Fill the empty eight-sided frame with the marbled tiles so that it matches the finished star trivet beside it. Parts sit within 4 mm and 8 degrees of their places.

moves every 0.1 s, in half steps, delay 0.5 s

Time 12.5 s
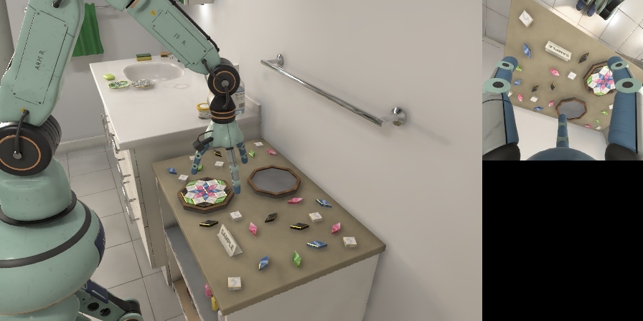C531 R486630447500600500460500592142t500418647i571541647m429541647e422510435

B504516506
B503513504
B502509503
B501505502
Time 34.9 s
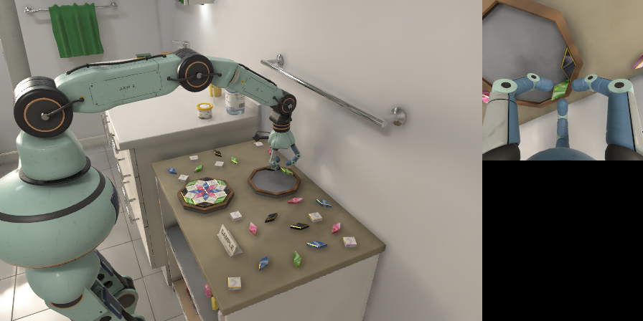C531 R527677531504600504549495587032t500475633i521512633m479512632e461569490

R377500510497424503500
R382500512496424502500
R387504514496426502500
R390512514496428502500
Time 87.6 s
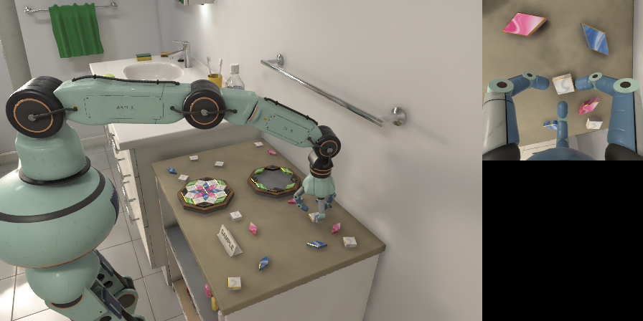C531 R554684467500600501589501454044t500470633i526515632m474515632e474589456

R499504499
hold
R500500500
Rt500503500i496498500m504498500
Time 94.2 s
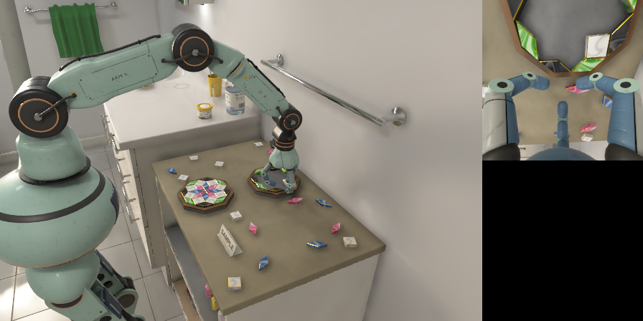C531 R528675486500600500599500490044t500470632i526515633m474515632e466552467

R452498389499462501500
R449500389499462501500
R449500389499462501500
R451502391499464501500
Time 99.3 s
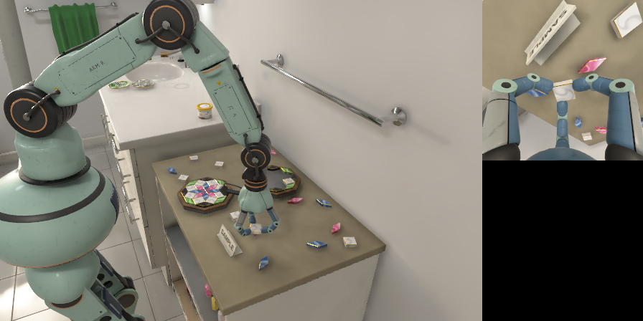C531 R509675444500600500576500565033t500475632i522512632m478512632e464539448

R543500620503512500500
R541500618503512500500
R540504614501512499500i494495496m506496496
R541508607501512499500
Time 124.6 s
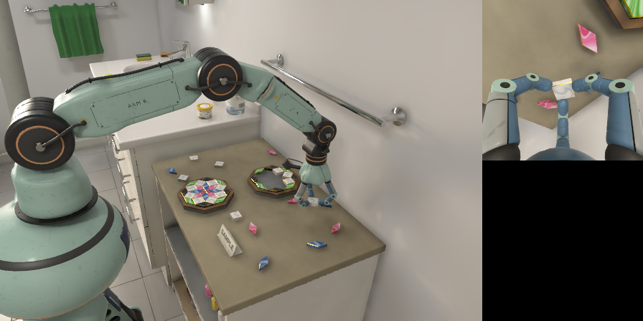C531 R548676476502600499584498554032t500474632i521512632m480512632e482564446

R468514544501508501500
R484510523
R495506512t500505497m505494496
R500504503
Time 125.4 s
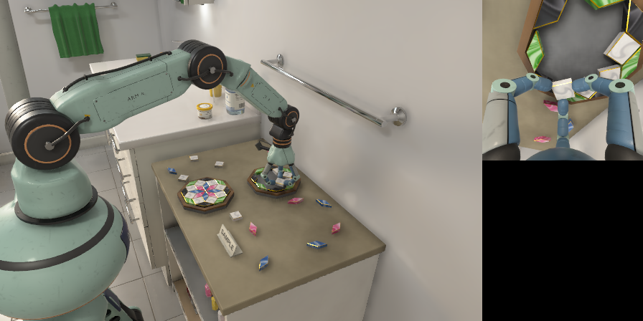C531 R529679504500600500591500540032t500474632i521512632m480512632e473565461

R503502500500498500500i496495498m505495497
R504502501500496500500
R503504500
R500506500
R500508500
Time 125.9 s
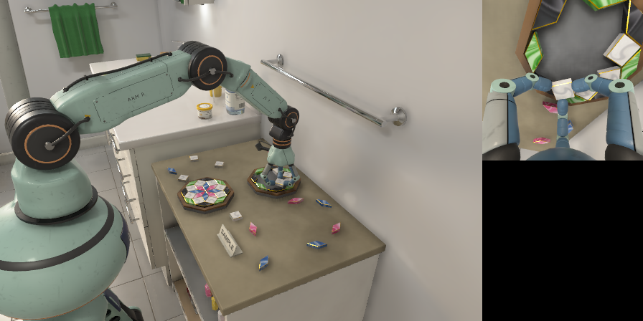C531 R529680504500600500591500541032t500474632i520512631m480512632e473566461

R501508501
R504504498
R504502496
R504502493
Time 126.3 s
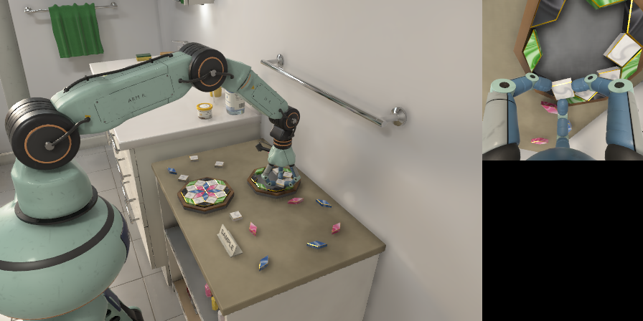C531 R530681504500600500591500542032t500474632i521512632m480511632e473567462

R504502493
hold
hold
hold
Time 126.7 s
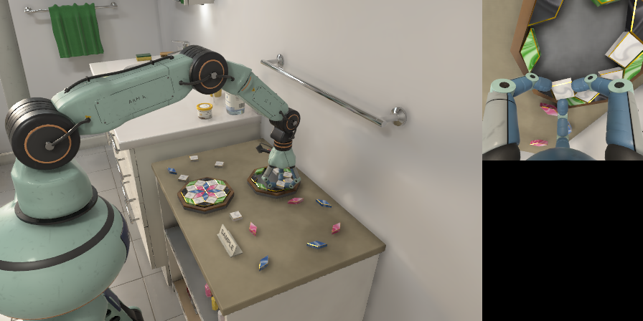C531 R530682503500600500591500542032t500474632i521512632m480511632e474568461

R501498501t500503499i498497499m502497499
Rt500499500i499500500m501500500
Rt500498500i502501500m498501500
R501498499t500496500i504502500m496502500
R500494497
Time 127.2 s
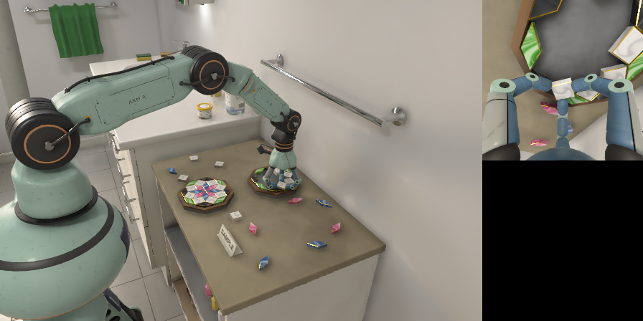C531 R531682503500600500591500542032t500474632i521511632m480511632e474568461

R496488496i504502500m496503500
R482484484500496500500i502502500m497502500
R466482469500494500500
R442484451499490501500i501501500
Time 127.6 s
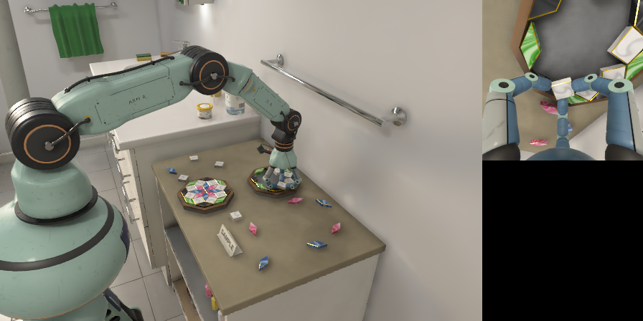C531 R531682503500600500591500542034t500472632i521512632m480512632e474568461

R423488436499486501500
R413494424500482500500
R411500417500482500500
R411508414499482501500
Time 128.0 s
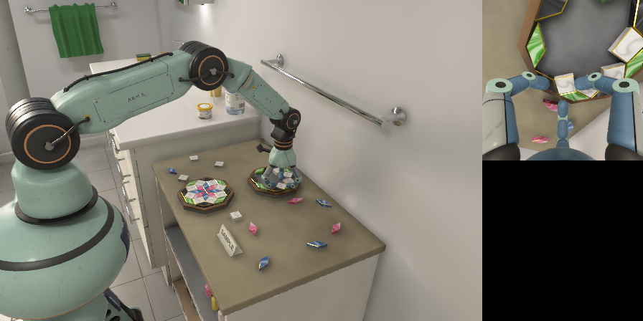C531 R528679500500600501590499544043t500469632i525514632m475515632e473560459

R417516422499484501500
R435522441499488501500
R453524460499492501500
R475518480499496501500
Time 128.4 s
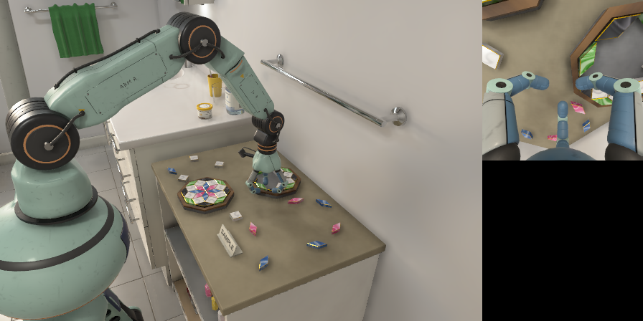C531 R512677485501600501584499554044t500469632i526515632m475515632e469543454

R491512492499498501500
R497508497
R500506500
hold
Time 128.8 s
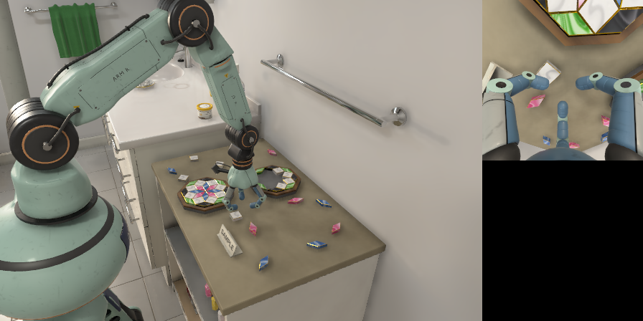C531 R495681470501600501578499563044t500469632i526515632m475515632e468538451

R500500500
hold
hold
R500506497
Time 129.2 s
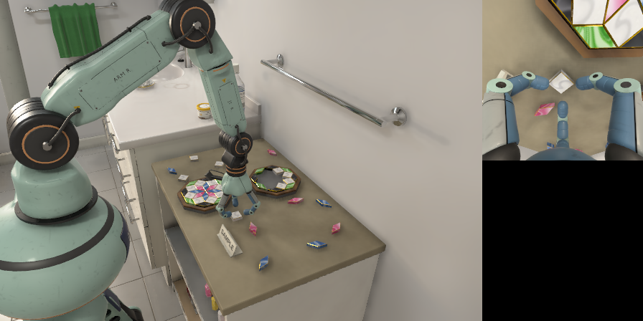C531 R493683468500600500577500564044t500469632i526515632m475515632e468539451

R500512497500502500500
R500516497
R500516500
R500512500
R500506500
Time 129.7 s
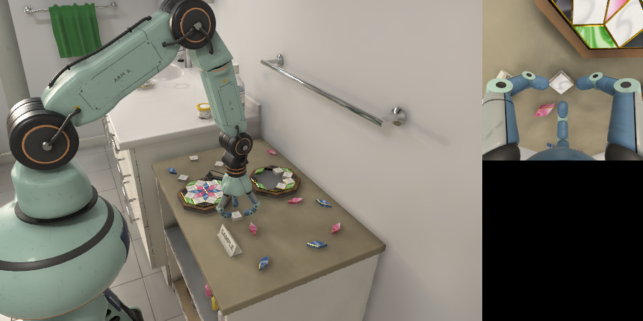C531 R493684468500600500577500564044t500469632i526515632m475515632e468539451

hold
hold
Rt500503500i496498500m504498500
hold
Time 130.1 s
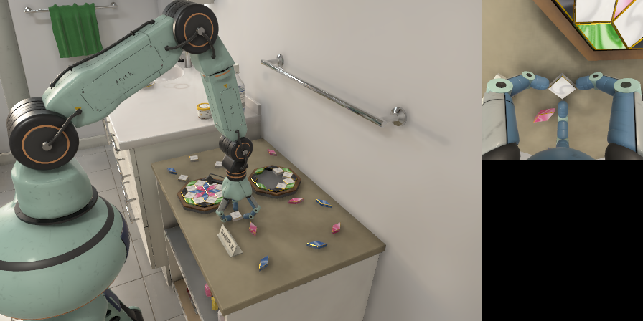C531 R493687468500600500578500563044t500469632i526515632m475515632e470542452

Ri496498500m504498500
Rt500505500i496498500m504497500
Ri496498500m504497500
Rt500499500i499500500m500499500
Rt500501499i497498498m503498498
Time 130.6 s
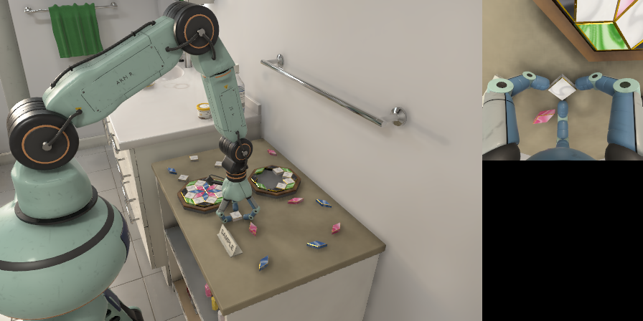C531 R493687468500600500578500563039t500471632i524514632m477514632e470542452

Rt500503498i494496496m506496496
Rt500506497i493495495m508496495
Ri493496496m507496496
hold
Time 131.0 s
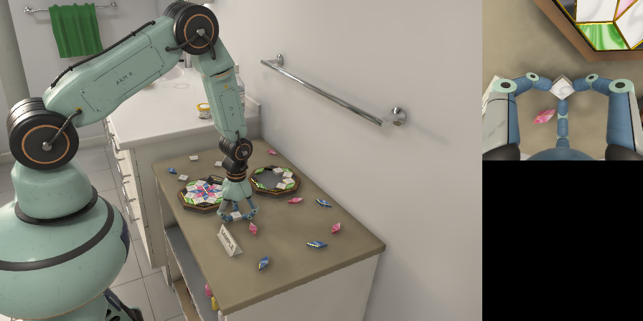C531 R493687468500600500578500563034t500473633i521513633m479512633e470542452

hold
R500494500i494496497
R501484499
R500474497
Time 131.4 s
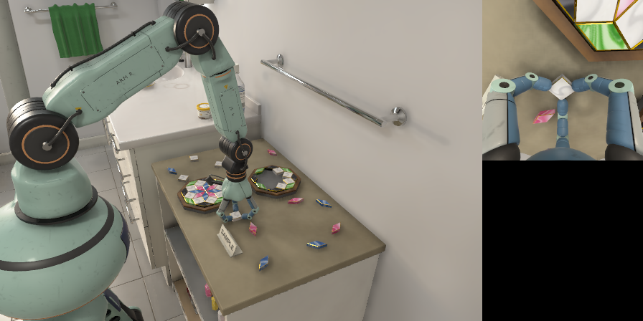C531 R493687468500600500578500563033t500473632i521512632m480512632e470542452

R501468501
R509464514
R518466527
R536474549
R553486570
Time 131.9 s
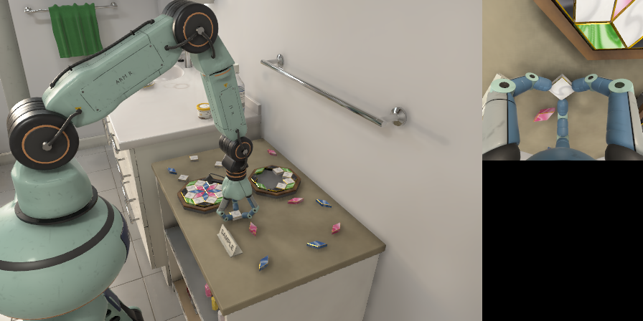C531 R493685467500600500578500563033t500473632i521512632m480512632e469539451

R565496586
R574500594
R573504593
R567508584
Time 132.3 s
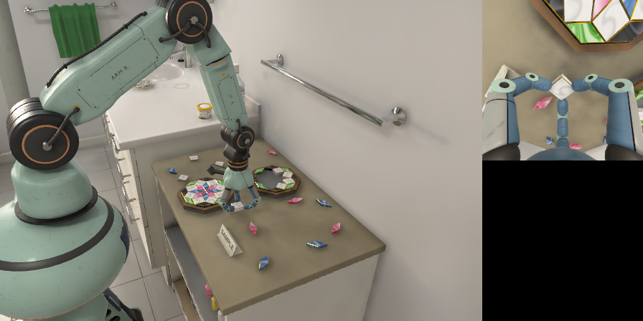C531 R496677472500600500578500563033t500473632i521512632m480512632e466536452

R551510565501498499500
R536510546
R520508523
R509506508
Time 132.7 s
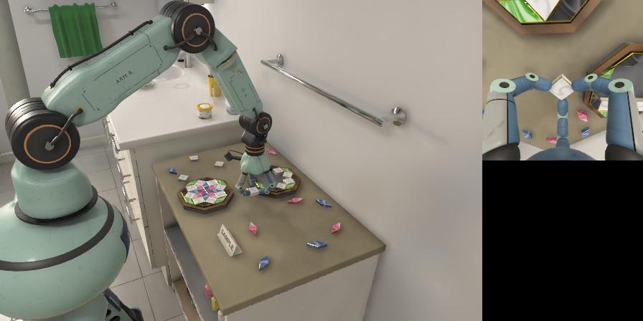C531 R511676491500600500578501563033t500473632i521511632m480512632e468548459

R504504501
hold
R500502500
hold
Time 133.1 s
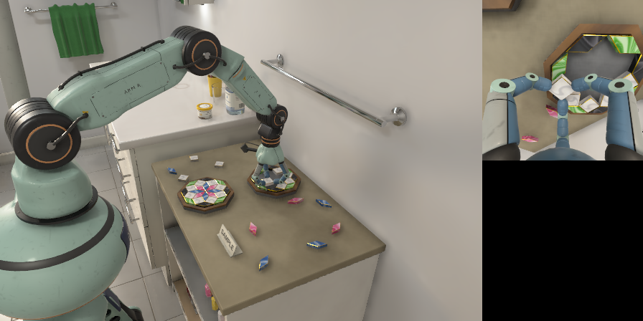C531 R521678504500600500577501564033t500473632i521511632m480512632e470559463

Rm506495497
hold
hold
R499502499
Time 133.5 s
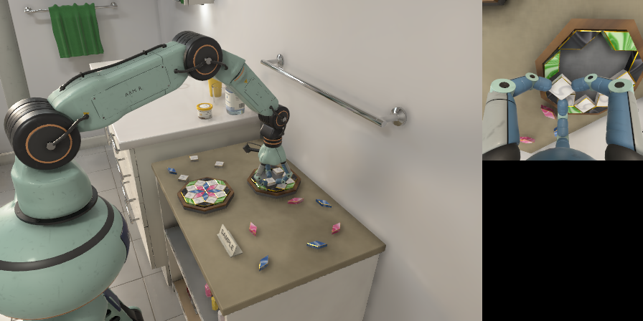C531 R522679504500600500577500564033t500473632i521511632m480512632e470560463

R497506500500502500500
R497506500
R499506499
R500508497
R501510499
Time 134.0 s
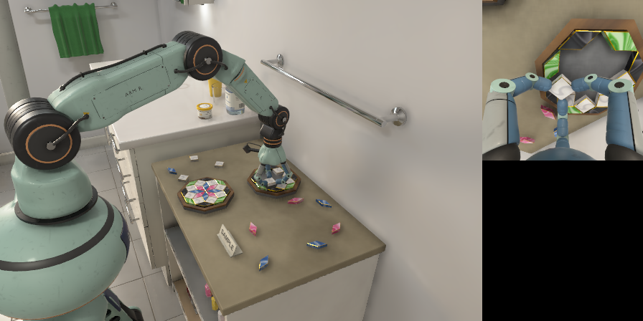C531 R522679504500600500577500564033t500473632i521511632m480512632e470560463

R501506496
R500502494500498500500
R498498493
R500500494500498500500
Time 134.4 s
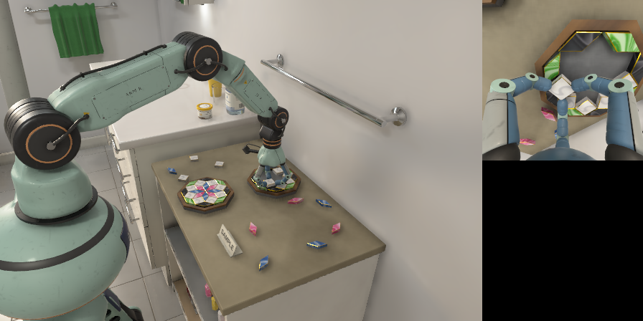C531 R521681504500600500578500563033t500473632i521511632m480512632e470561463

R501500496
hold
hold
hold
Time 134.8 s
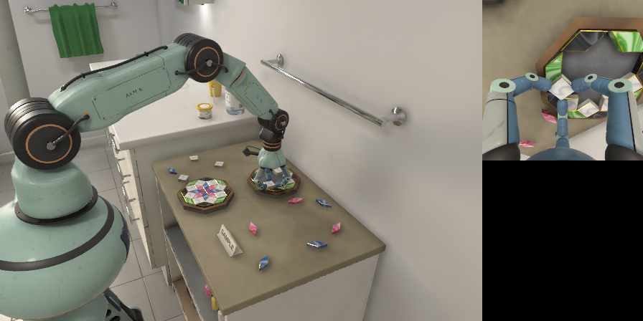C531 R521682503500600500577500564033t500473632i521511632m480512632e471561463

Rt500503499i497499499m503498499
R500498500t500499500i499500500m501500500
Rt500498500i502501500m498501500
Rt500495500i504502500m496502500
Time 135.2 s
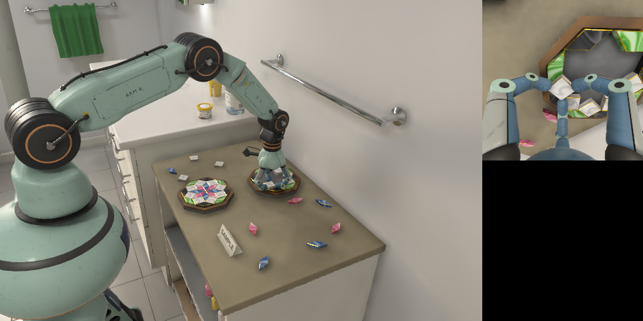C531 R521682502500600500577500564033t500473632i521511632m480512632e471561462

R499494499t500497500i505503500m495503500
R494488503
R482482516
R466478534
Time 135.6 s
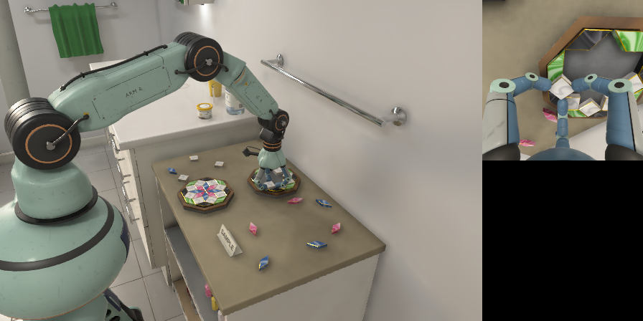C531 R521681502500600500577500564034t500472632i521512632m480512632e471561462

R443482554500502500500m499500500
R424486569500504500500
R415490579
R411496581499502501500
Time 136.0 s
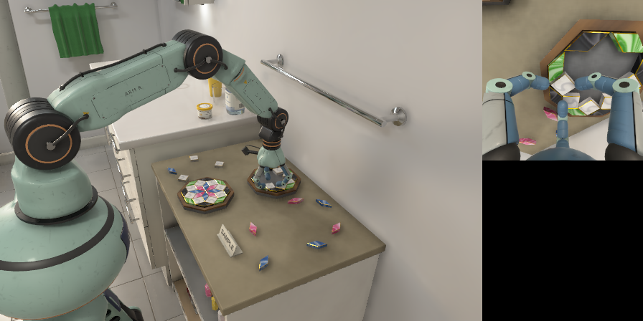C531 R519679504500600500577500564043t500469632i525514632m475515632e469558463

R409498582500504500500
R408502581500504500500
R409514577501504501500
R417524574
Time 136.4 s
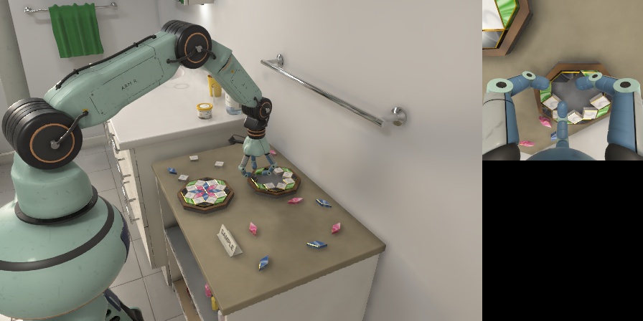C531 R504676518501600500578499563044t500469632i526515632m474515632e461554471

R441528560501502501500
R461528543
R479522524
R489514509
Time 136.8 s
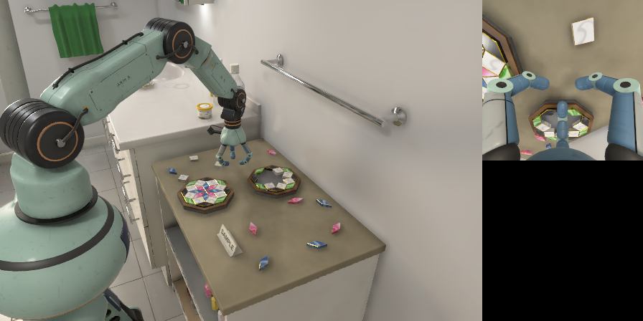C531 R484677536501600500580500560044t500469632i526515632m474515632e449556481

R497508500
hold
hold
hold
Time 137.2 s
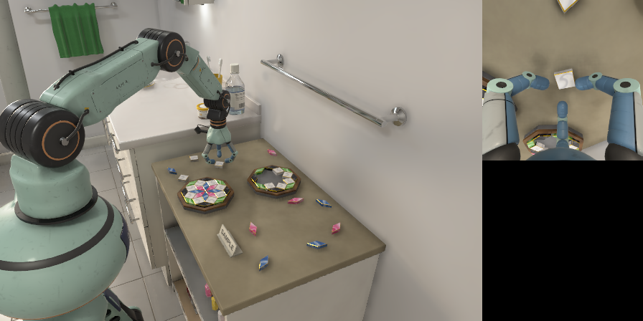C531 R474682546500600500580500560044t500469632i526515632m474515632e444563487

R500506500500502500500
R499512499500504500500
R499514499
R500514500
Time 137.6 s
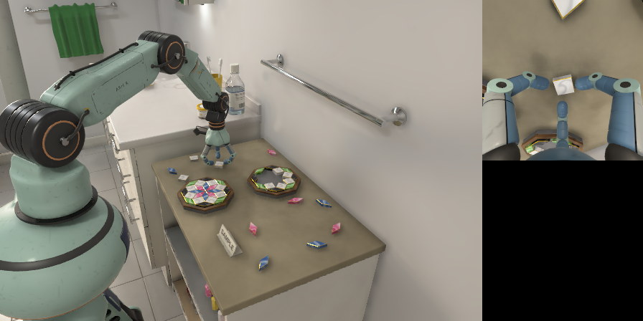C531 R473684546500600500580500560044t500469632i526515632m474515632e444564487

R501510501
R501506501
hold
R500502500
Rt500503500i496498500m504498500
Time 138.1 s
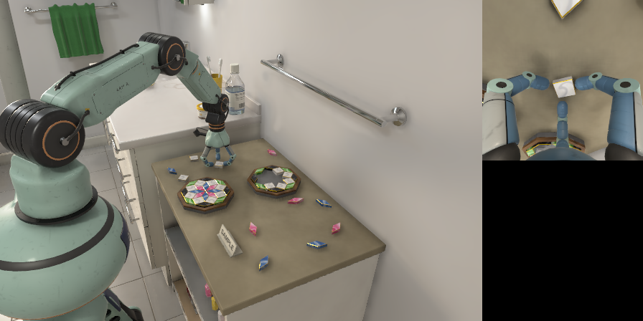C531 R473686546500600500581500558044t500469632i526515632m474515632e444566487

hold
Rt500505500i496498500m504498500
Rt500505500i496498500m504498500
Ri496498500m504498500
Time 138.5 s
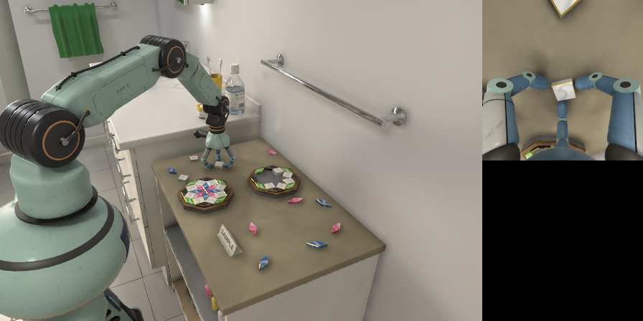C531 R473687546500600500581500558044t500469632i526515632m474515632e444567488

Rt500499500i499499500m501499500
Rt500501498i496498497m504498497
Rt500504497i493496495m507496495
hold
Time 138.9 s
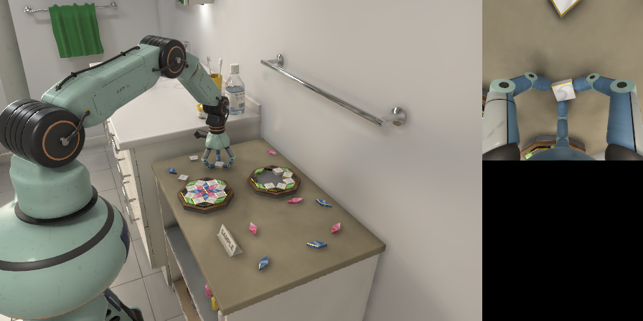C531 R473687546500600500581500558035t500473632i522513632m478513632e444567488

hold
R500490500
R501482501
R504474498
R511472494500502500500
